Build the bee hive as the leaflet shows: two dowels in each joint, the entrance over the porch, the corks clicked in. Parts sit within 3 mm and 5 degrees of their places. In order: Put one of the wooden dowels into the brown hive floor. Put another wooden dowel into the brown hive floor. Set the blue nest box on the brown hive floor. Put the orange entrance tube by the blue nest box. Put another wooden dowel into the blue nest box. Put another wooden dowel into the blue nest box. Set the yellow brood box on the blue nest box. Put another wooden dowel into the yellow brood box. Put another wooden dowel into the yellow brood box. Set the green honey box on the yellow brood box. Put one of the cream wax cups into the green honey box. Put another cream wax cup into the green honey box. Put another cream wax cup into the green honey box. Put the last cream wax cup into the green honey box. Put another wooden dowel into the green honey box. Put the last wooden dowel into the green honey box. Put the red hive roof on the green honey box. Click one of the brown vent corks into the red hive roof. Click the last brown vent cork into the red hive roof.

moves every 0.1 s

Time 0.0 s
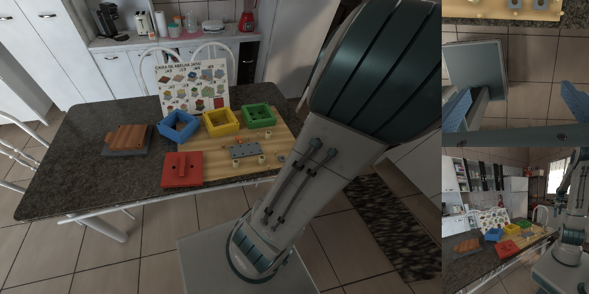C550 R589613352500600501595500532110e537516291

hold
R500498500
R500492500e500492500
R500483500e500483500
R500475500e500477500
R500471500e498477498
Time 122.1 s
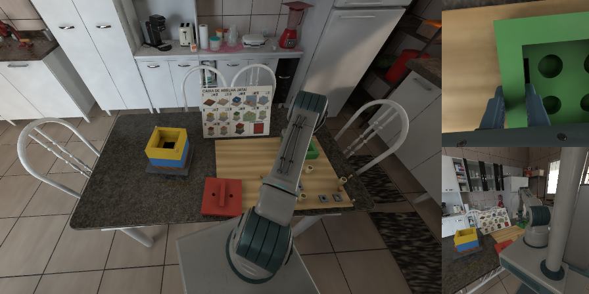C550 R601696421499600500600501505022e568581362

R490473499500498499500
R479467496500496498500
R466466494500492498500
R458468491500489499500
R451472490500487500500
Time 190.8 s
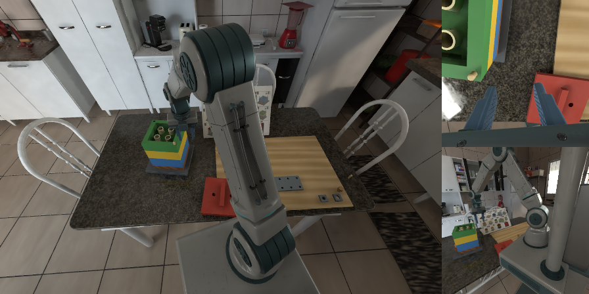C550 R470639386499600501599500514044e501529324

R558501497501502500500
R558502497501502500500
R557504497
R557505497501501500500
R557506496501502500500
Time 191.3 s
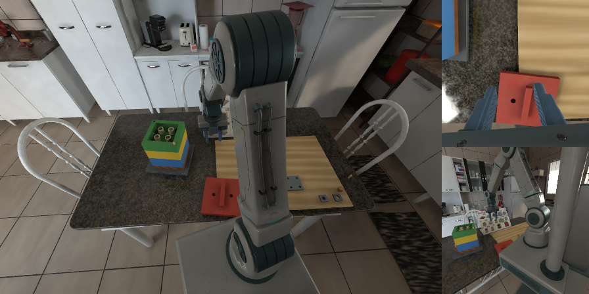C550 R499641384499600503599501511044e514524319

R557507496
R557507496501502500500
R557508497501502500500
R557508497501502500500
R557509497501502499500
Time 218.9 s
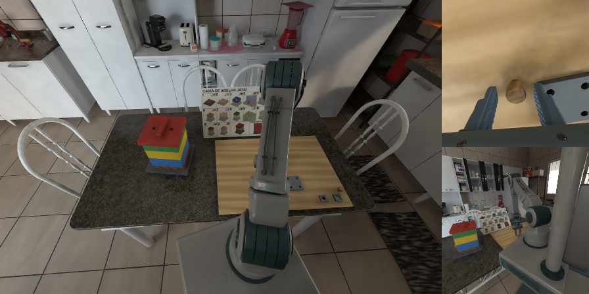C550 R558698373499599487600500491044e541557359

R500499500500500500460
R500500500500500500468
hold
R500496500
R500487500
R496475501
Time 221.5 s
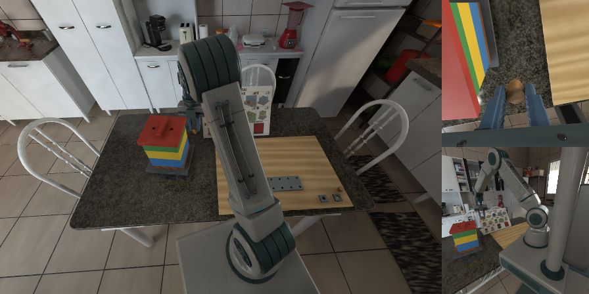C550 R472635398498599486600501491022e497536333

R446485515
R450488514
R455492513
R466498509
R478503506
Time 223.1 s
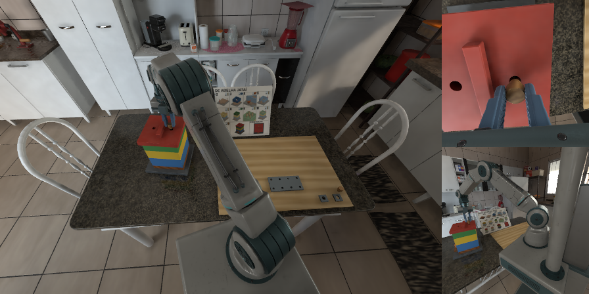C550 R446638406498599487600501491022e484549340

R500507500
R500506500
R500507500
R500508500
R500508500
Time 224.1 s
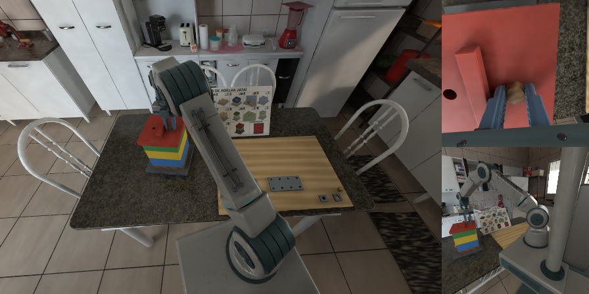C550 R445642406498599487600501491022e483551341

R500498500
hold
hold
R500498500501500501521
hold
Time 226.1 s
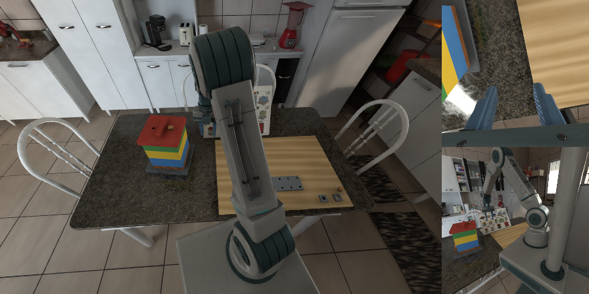C550 R492642394498599490600501491043e503533330

R558509486501500500500
R558509486
R558509486501500499500
R557509486501499499500
R557510486
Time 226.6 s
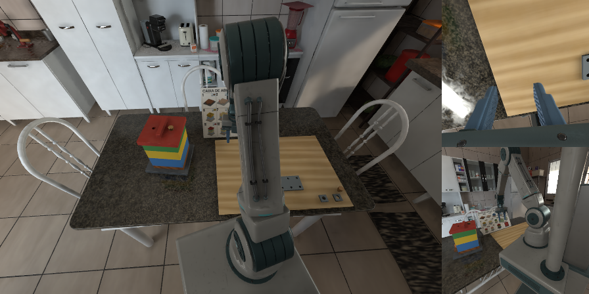C550 R521647386498600491600501491043e515528328

R558511486501500500500
R558511486
R557511486501500500500
R556511486501500499500
R557512486501500499500
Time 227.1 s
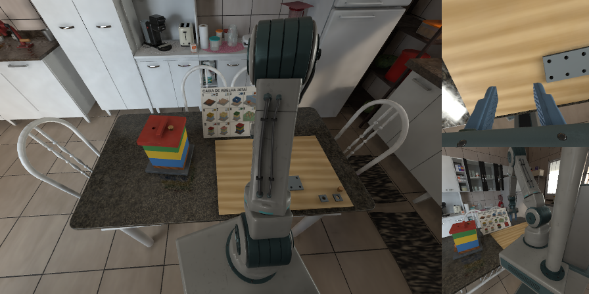C550 R550652379499600493600501491043e527528329

R557512486501500499500
R557512486501500500500
R557513486501500500500
R557513486502500500500
R556514486
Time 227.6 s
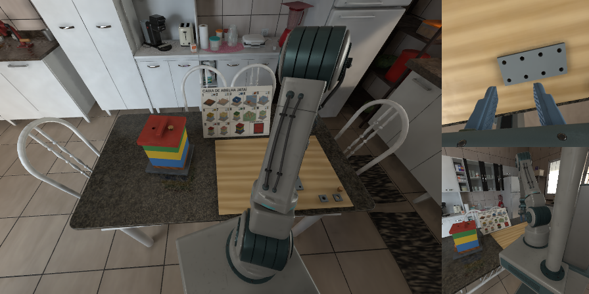C550 R579659372499600496600501491043e542532333

R556514487
R556515487501500499500
R556515487e534515506
R556515486501500499500e535517504
R556516486501500500500e537519502
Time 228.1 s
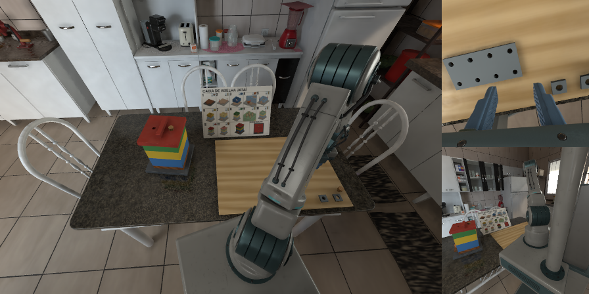C550 R608667365499600497600501491043e560539335

R556517486502500500500e539521500
R555518486e539522498
R554519487e538525497
R554521487501500499500e538528496
R554523487502500499500
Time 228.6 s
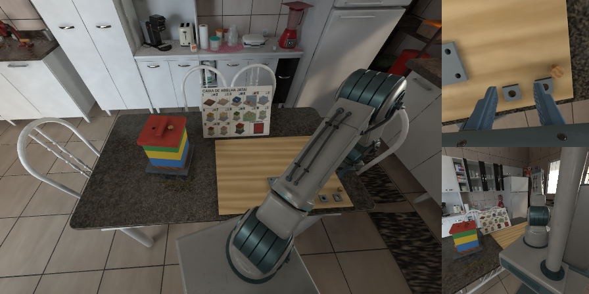C550 R635676358499600499600501491043e580552334

R549525488
R541526490
R528523494
R516519497501500499500
R507512499
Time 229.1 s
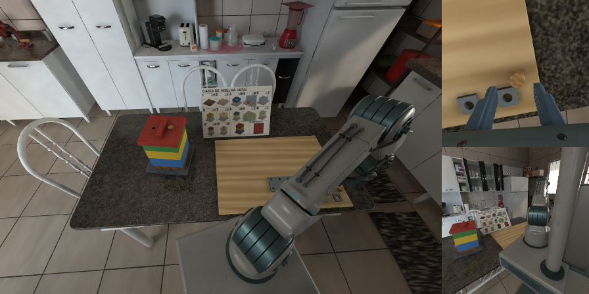C550 R651688354500600501600500492043e593566332

R502506499
hold
hold
hold
R500506501
R500512501
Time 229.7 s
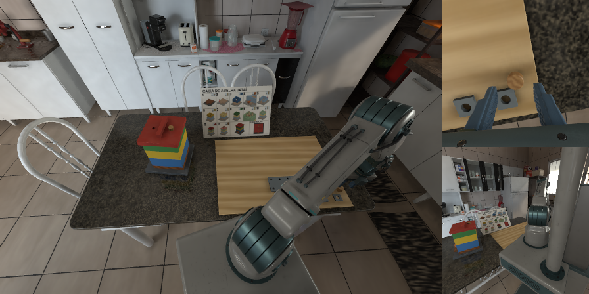C550 R651689354500600501600500491043e595567332

R500518500
R500519500
R499517499
R500512500
R500506500
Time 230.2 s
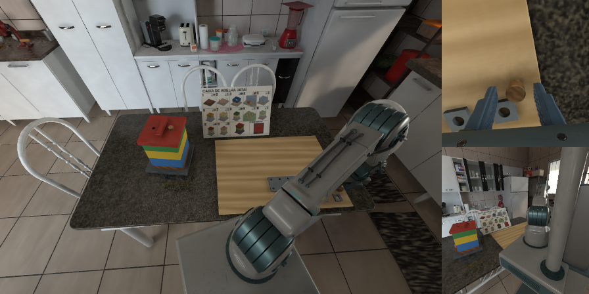C550 R651697354500600501600500491043e597573333

hold
hold
R500499500500500500460
R500500500500500500460
R500500500500500500474
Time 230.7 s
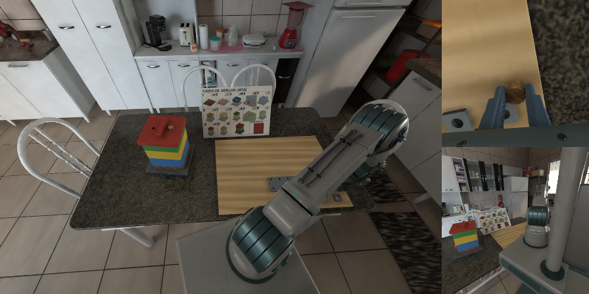C550 R651698354500600501600500491022e597573333

hold
R500498500
R500491500
R498482501
R489472503
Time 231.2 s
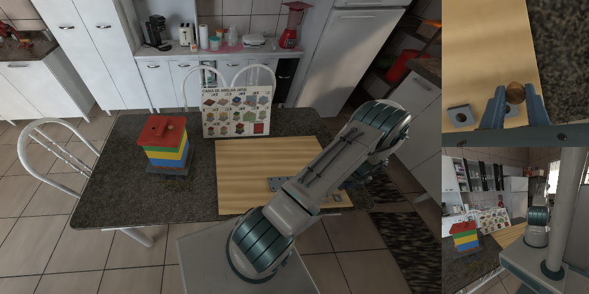C550 R651693354500600501600500491022e596571333

R477466505
R465464508
R456467510
R451470511
R449472511
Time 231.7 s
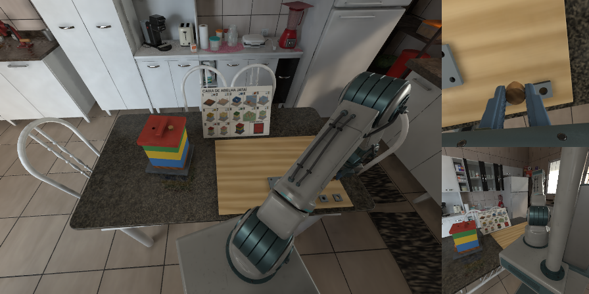C550 R631677359501600501600499492022e582553333

R448475511
R447477512
R446478512
R446478512
R446479512
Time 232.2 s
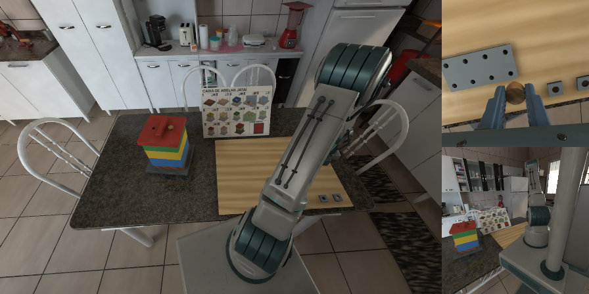C550 R604665365500600501600500491022e562539333

R446481513
R446482513
R446482513
R446482512
R445483512
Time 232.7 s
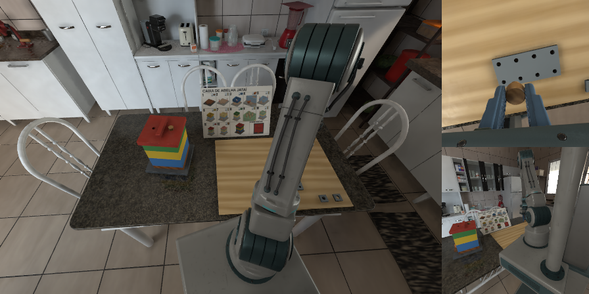C550 R577656372500600501600500491022e544530329

R445483512
R445484513
R445484513
R445485513
R444485513
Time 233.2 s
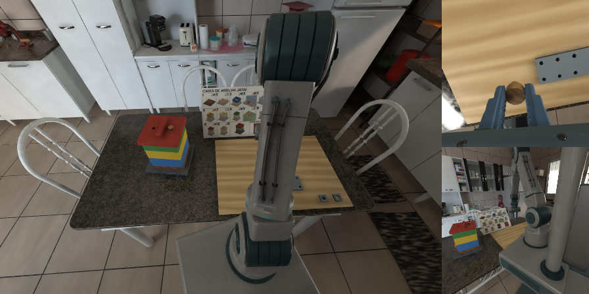C550 R549648378500600501600500491022e529525323

R444486513
R444486513
R444486513
R445486513
R444488513
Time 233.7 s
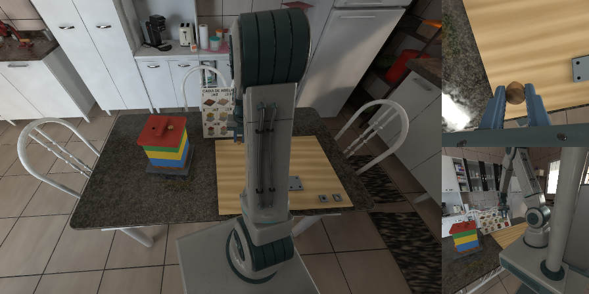C550 R521641385500600500600500492022e519524320

R444488513
R444488514
R444488513e477505503
R443489513
R443490513500501500500
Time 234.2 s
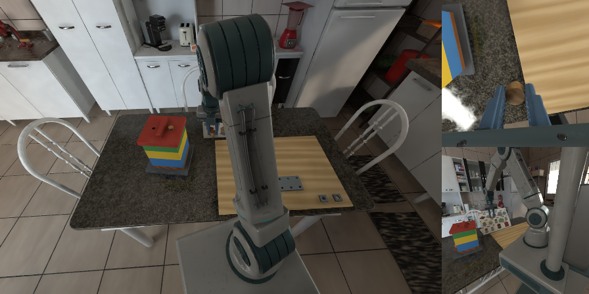C550 R492635392500600500600500492022e508526321

R444490513
R444490513
R443491513
R442492513
R443493513
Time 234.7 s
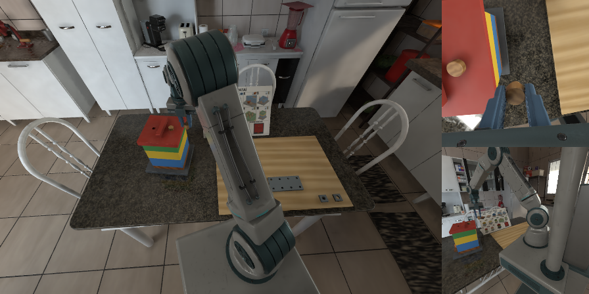C550 R463630398500600500600500491022e496532326

R443493513
R443494513
R442497514501500501500
R444499513
R450503511
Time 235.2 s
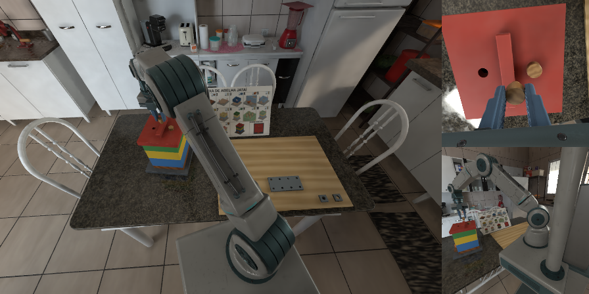C550 R435628405500600500600500491022e482545333

R458506509
R472509506
R484509504
R494506502
hold
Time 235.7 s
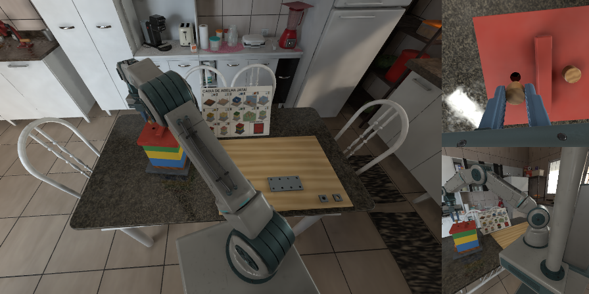C550 R424632408499600500600501491022e474555337

hold
hold
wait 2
R501506500
R501511500499500500500
R500516500
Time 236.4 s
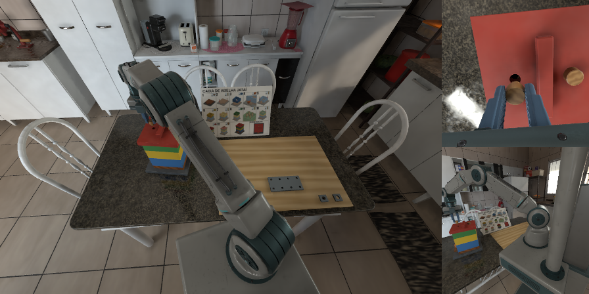C550 R425634408499600500600501491022e474555338

R500515500
R500513500
R500509500
R500507500
R501506500
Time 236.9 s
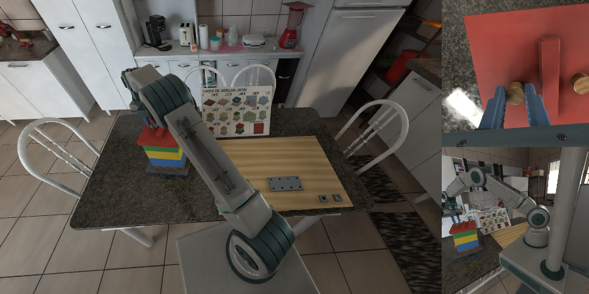C550 R425640408499600499600501491022e473557339

R500507500
R500508500
R500508500
R501507500
R501505500
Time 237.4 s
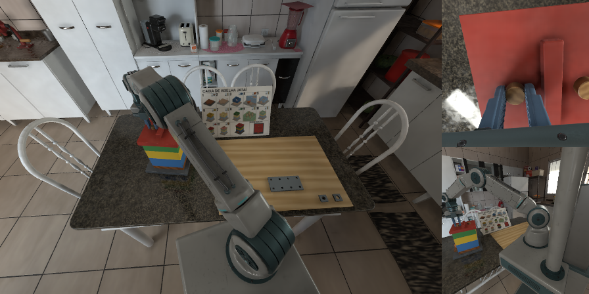C550 R424643408499600500600501491022e473558340

hold
hold
R500501500500500500500
R500498500
hold
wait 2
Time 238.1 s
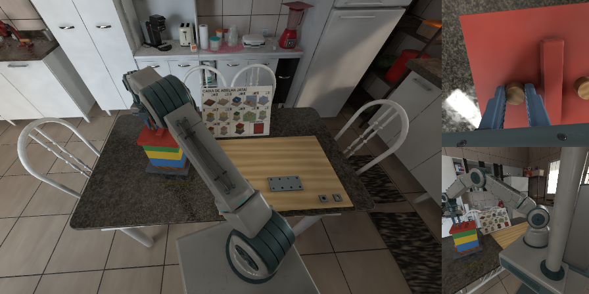C550 R425643408499600500600501491022e473558339

hold
R500498500500500500521
hold
hold
hold
R501499500
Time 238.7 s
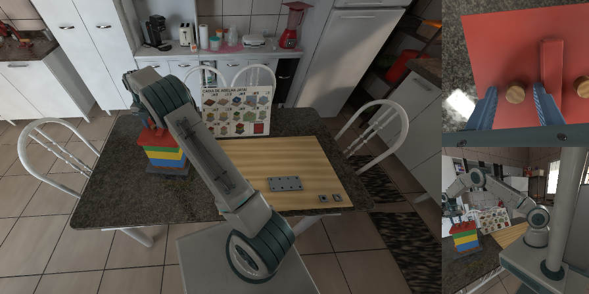C550 R424642408499600500600501491043e473558339

R501493500
R501484499
R504472495
R509464489
R517461480
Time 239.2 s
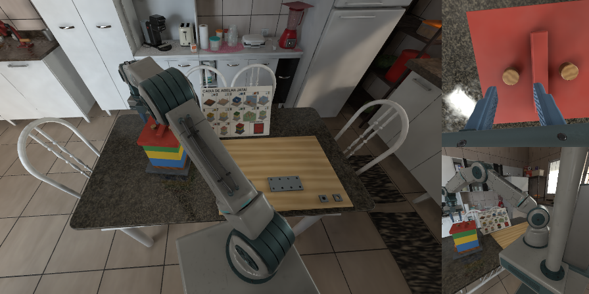C550 R427630405499600500600501491043e475552336

R522464474
R523472472
R521481475
R515491481
R510498488
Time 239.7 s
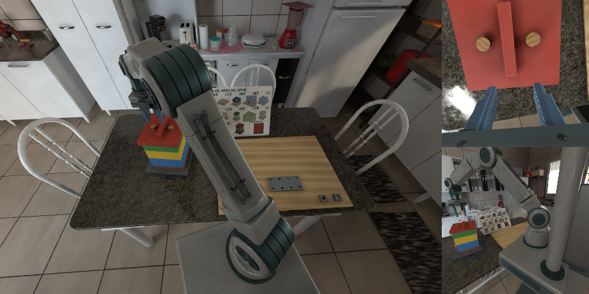C550 R436620393499600500600501491043e484537325

R505501494
hold
hold
hold
hold
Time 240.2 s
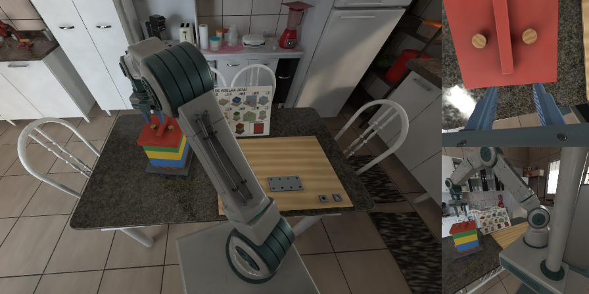C550 R437620392499600500600501491043e485536323

hold
hold
hold
hold
hold
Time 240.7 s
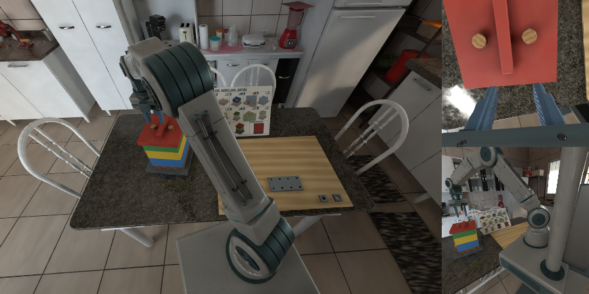C550 R437620392499600500600501491043e485536323

done
